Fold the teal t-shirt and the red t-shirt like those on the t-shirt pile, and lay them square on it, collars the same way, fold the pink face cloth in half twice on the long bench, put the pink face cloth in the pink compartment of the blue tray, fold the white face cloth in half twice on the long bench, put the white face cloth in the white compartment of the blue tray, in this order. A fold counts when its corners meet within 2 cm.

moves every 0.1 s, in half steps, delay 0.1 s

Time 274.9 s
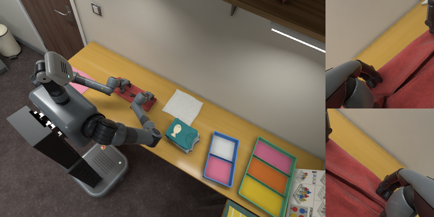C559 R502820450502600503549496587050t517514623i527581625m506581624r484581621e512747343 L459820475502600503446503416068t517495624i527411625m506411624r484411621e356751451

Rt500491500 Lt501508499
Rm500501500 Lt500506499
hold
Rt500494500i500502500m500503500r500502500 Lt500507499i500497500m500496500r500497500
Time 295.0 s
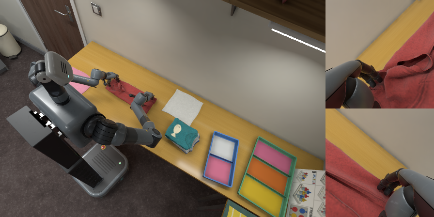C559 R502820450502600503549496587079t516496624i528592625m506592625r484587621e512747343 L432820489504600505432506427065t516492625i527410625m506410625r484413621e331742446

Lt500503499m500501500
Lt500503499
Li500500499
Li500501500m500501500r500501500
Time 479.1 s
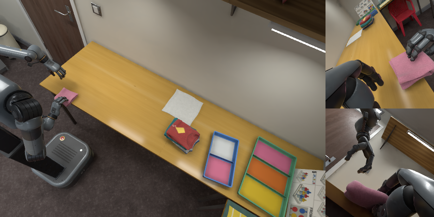C559 R344820440537538585515407535005t517538622i525559625m506560625r487555621e352773324 L330798480501600501404501528050t517487624i527420625m506420625r484420621e224724470

hold
R500498500 L501498502500498500500
R500494500502500499500 L499496504
R500490500 L498494507500494500500
R500486500502500499500 L499492509500490500500i500499500m500499500
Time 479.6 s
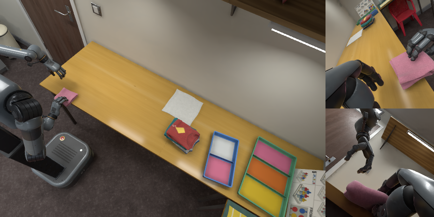C559 R345820440538537585515407534005t517538622i525559625m506560625r487555621e352773324 L330798480501600500404501528050t517487624i527420625m506420625r484420621e224724470

R500480500502500499500 L498490511500488500500
R500478500502500499500 L497488516500486500500t500501500r500499500
R499474498502500499500 L499486520500484500500
R499472498502500499500 L499486520500484500500i500499500
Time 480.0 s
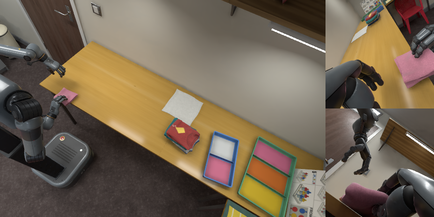C559 R344816440538536585514407533005t517538622i525559625m506560625r487554621e352772322 L330796483501600500402501519051t517487624i527420625m506419625r484420621e223722469

R498470501502500499500 L499486520500482500500t500501500
R500472500 L499486520500480500500t500501500i500499500m500499500r500499500
R500470500 L499488520500480500500
R500466500 L501488519500482500500t500501500i500499500m500499500r500499500
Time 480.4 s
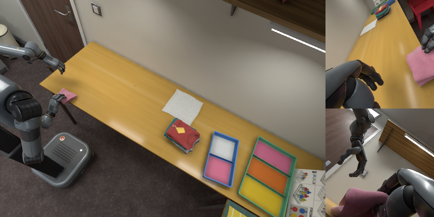C559 R344810440538535586514406532005t517538622i525559625m506560625r487554621e351770319 L330793487501600500400501506052t517488624i527419625m506419625r484419621e222721469

R503460501498500501500 L501488519500482500500
R506456504496500501500 L499488520500482500500t500501500i500499500m500499500r500499500
R505454507496500501500e492486479 L498488518502484499500
R505452509496500501500e491488482 L499488515502486499500t500501500
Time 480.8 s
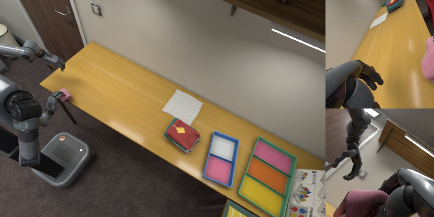C559 R345802441538537585514407534005t517538622i525559625m506560625r487554621e350767315 L330790491501600500400501492054t517488624i527418625m506418625r484418621e221721468

R505456509496500501500 L500490513500488500500
R505462507496500501500 L500492513500490500500
R502472506496500501500 L502494510500492500500
R501482504
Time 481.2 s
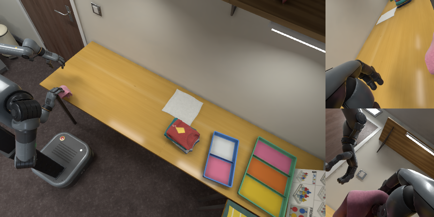C559 R346792443537540584515408536005t517538622i525559625m506560625r487554621e347764312 L329788494501600501402501483055t516489624i527418625m506417625r484417621e220721468

R503490501 L501498502501498502500
hold
L500500500500500500500
hold
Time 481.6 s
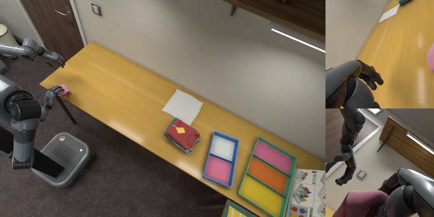C559 R346790443537541583516409537005t517538622i525559625m506560625r487554621e345763311 L330788495500600501402500480055t516489624i527418625m506417625r484417621e221721468

hold
hold
hold
hold
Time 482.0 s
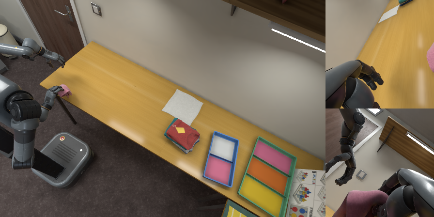C559 R346790443537540584516409537005t517538622i525559625m506560625r487554621e345763311 L329788495500600501402501481055t516489624i527418625m506417625r484417621e221721468

hold
hold
R501492504498500501500
R503484509496500501500
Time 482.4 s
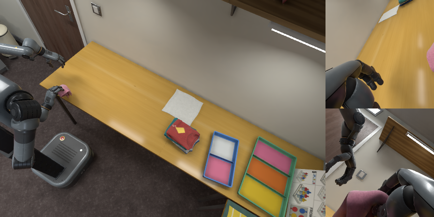C559 R346790443537540584516409537005t517538622i525559625m506560625r487554621e345763311 L329788495500600501402501481055t516489624i527418625m506417625r484417621e221721468

R507472512496500501500
R509462514494500502500
R510458516494500502500e478488497
R508462516494500502500m500487494e487494500
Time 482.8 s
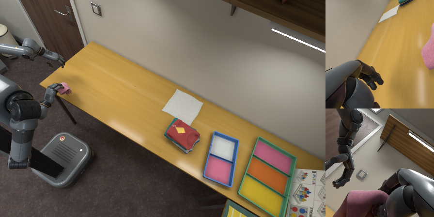C559 R347785445537543582517410540005t517538622i525559625m506560625r487554621e341761310 L330788495500600501402501481055t516489624i527418625m506417625r484417621e221721468

R507470514495498504500e492498501
R505480509e492498501
R501490504e496500501
R500496500
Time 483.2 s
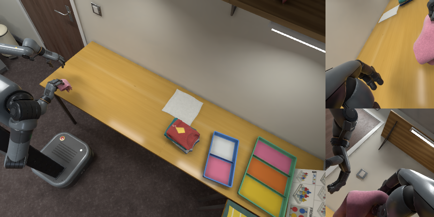C559 R349778448536547581519412543005t517538623i525559625m506560625r487554621e338760311 L330788495500600501402501481055t516489624i527418625m506417625r484417621e221721468

R500498500
Rr500498500
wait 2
B500500499
B500500496
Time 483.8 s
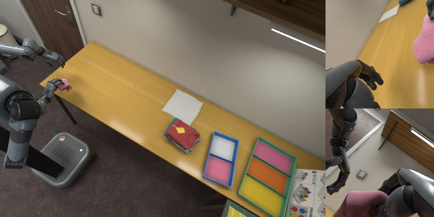C559 R349778448535547581519412543005t517538623i525559625m506560625r487554622e338760311 L330788495500600501402501481055t516489624i527418625m506417625r484417621e221721468

B501500489
B501500481
L502500499 B502500473
L504500499 B502500467
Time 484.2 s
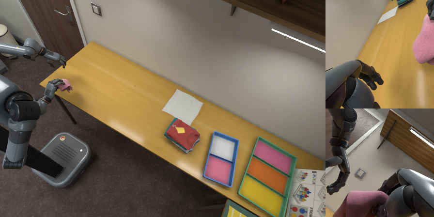C559 R351778447538547580520412542005t517538623i525559625m506560625r487554622e337760310 L333788495501600501401501483055t516489624i527418625m506417625r484417621e223721470

R502500499 B503500461
B503500455
B503500449
L502500499 B504500443
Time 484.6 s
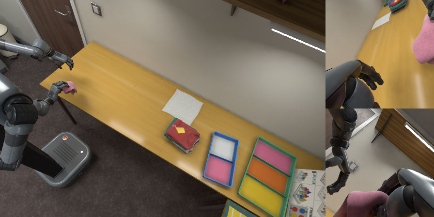C559 R360778443546547575524412540005t517538623i525559625m506560625r487554622e331760308 L348788492501600501400501494055t516489624i527418625m506417625r484417621e236721480

B505500438
R502500499 B505500434
B504500429
B505500425
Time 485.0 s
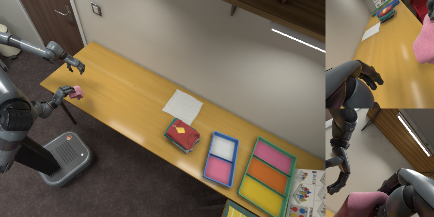C559 R374778433559547566531412535005t517538623i525558624m506560625r487554622e320760306 L370788484501600501401501512055t516489624i527418625m506417625r484417621e258721492

R499500498500502500500 B505500422
B506500419
L502500499 B506499416
B506499414
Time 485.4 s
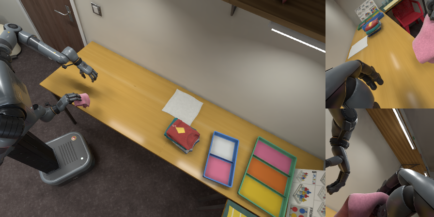C559 R388778418573547550538412527005t516538622i525558624m506560625r487554622e307760307 L396788468501600500406501535055t516489624i527418625m506417625r484417621e289721502

B506499414
R499498498 B506499414
Rt506535482 B506499414
B505499414
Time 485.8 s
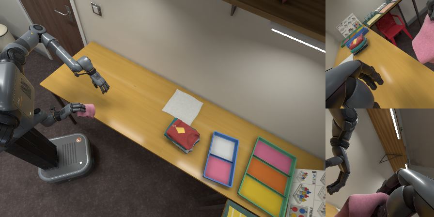C559 R399778398583547530544412516005t516538622i525558624m506560625r487554622e292760311 L420788444501600500418500557055t516489624i527418625m506417625r484417621e325722504

B505499416
B506499418
B506499421
B505499424
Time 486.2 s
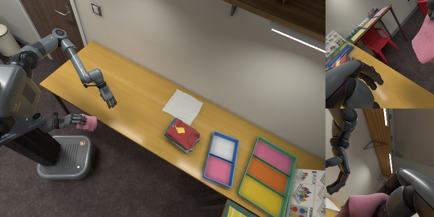C559 R405778376588547508547412505005t515537623i524558624m506560625r487554622e279760318 L436788415501600500435501576055t516489624i527418625m506417625r484417621e359722497

B505499427
B505499431
L498500501 B504499436
B503499442
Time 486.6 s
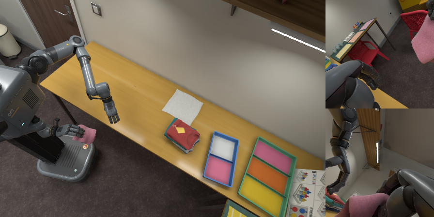C559 R405778356588547489546412494005t515537623i524558624m506560625r487554622e270760327 L445788387501600500453500588055t516489624i527418625m506417625r484417621e387722484

B503499447
B503499453
B503499458
B503499465
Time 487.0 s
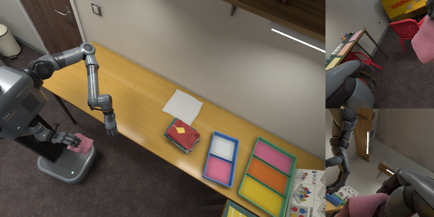C559 R402778341585547475545412487005t515537623i524558624m506560625r487554622e265760335 L446788366501600500468501595055t516489624i527418625m506417625r484417621e405722471

R501500502 L501500502 B502499471
B501500479
B500500485
L499498503 B500500492
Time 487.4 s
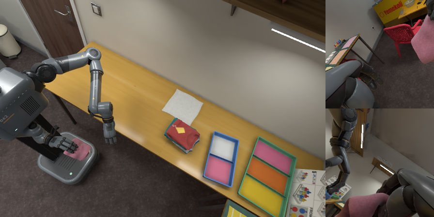C559 R400778333582547467544412483005t514537623i524557624m506560625r487554622e262760339 L446788354501600500477500597055t516489624i527418625m506417625r484417621e415721462

B501500497
B505500500
B511500501
B516500502
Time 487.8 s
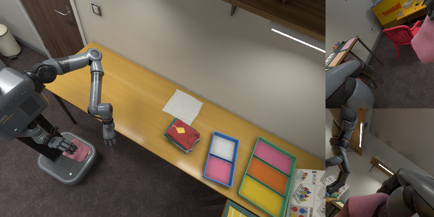C559 R400778332582547466543412482005t514537623i524557624m506560625r487554622e262760340 L446787352501600500478501598055t516489624i527418625m506417625r484417621e417721461

B522500502
B527500503
B532500504
B537500504
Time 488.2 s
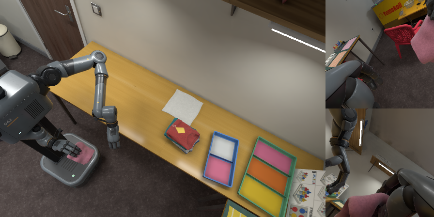C559 R408778327581547465543412482005t514537623i524557624m506560625r487554622e270760336 L454787348501600500479501598055t516489624i527418625m506417625r484417621e425721456

B543500503
B547500503
B551500503
B555500503
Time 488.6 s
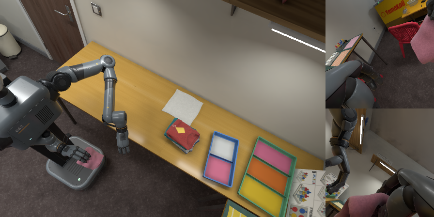C559 R424778319582547466543412482005t514537623i524557624m506560625r487554622e286760328 L470787340501600500478501598055t516489624i527418625m506417625r484417621e440721448

R500500500500498500500 B559500502
B562500502
B565501502
B568501503
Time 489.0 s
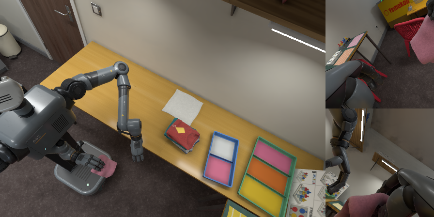C559 R446778308582547467543412483005t514537623i524557624m506560625r487554622e308760315 L492787329501600500478501598055t516489624i527418625m506417625r484417621e462721437

B571501501
B572500500
B573500500
B574500500
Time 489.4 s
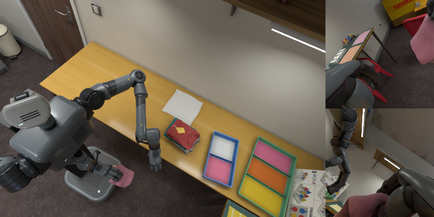C559 R473778295582547467543412483005t514537623i524557624m506560625r487554622e335760301 L519788315501600500478501597055t516489624i527418625m506417625r484417621e489721424

R500500500 B575500501
B576500501
B576500501
B574500500
